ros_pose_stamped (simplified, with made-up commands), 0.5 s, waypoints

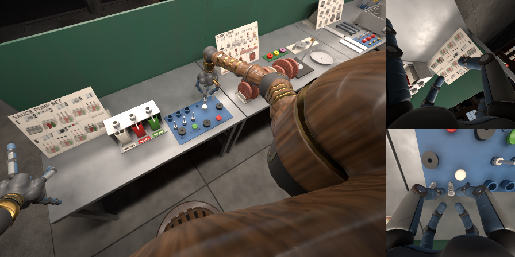R 756 -498 928, 0 1 -100, 68 73 0, 40, tips 0 -30 178, 30 0 178, 0 30 179, -30 0 179. L 570 438 1082, 75 2 -66, -3 100 0, 57, tips 0 39 179, 146 0 158, 0 -38 179, -145 0 158. Base. Camera 96 -33 1772, 45 -25 -86, -48 -88 0
right_pose: {position: {x: 0.7564, y: -0.4984, z: 0.9278}, orientation: {x: -0.366, y: -0.930, z: -0.002, w: 0.004}}
right_gripper: {position: 0.0398}
right_thumb: {thumb_x: 0.0000, thumb_y: -0.0296, thumb_z: 0.1783}
right_index: {index_x: 0.0299, index_y: -0.0002, index_z: 0.1784}
right_middle: {middle_x: -0.0003, middle_y: 0.0298, middle_z: 0.1787}
right_ring: {ring_x: -0.0295, ring_y: 0.0002, ring_z: 0.1787}
left_pose: {position: {x: 0.5699, y: 0.4383, z: 1.0822}, orientation: {x: -0.012, y: 0.911, z: 0.005, w: 0.413}}
left_gripper: {position: 0.0572}
left_thumb: {thumb_x: 0.0000, thumb_y: 0.0386, thumb_z: 0.1785}
left_index: {index_x: 0.1459, index_y: 0.0000, index_z: 0.1577}
left_middle: {middle_x: -0.0005, middle_y: -0.0382, middle_z: 0.1788}
left_ring: {ring_x: -0.1452, ring_y: 0.0000, ring_z: 0.1584}
base: {forward: 0.0000, left: 0.0000, turn_left: 0.000}

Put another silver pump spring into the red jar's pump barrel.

right_pose: {position: {x: 0.7565, y: -0.4990, z: 0.9217}, orientation: {x: -0.367, y: -0.930, z: 0.001, w: 0.000}}
right_gripper: {position: 0.0400}
right_thumb: {thumb_x: 0.0000, thumb_y: -0.0297, thumb_z: 0.1783}
right_index: {index_x: 0.0300, index_y: -0.0003, index_z: 0.1784}
right_middle: {middle_x: -0.0003, middle_y: 0.0293, middle_z: 0.1786}
right_ring: {ring_x: -0.0292, ring_y: 0.0004, ring_z: 0.1788}
left_pose: {position: {x: 0.5699, y: 0.4390, z: 1.0820}, orientation: {x: -0.013, y: 0.911, z: 0.005, w: 0.413}}
left_gripper: {position: 0.0577}
left_thumb: {thumb_x: 0.0000, thumb_y: 0.0388, thumb_z: 0.1786}
left_index: {index_x: 0.1459, index_y: 0.0000, index_z: 0.1579}
left_middle: {middle_x: -0.0004, middle_y: -0.0386, middle_z: 0.1789}
left_ring: {ring_x: -0.1465, ring_y: 0.0000, ring_z: 0.1579}
base: {forward: 0.0000, left: 0.0001, turn_left: 0.000}
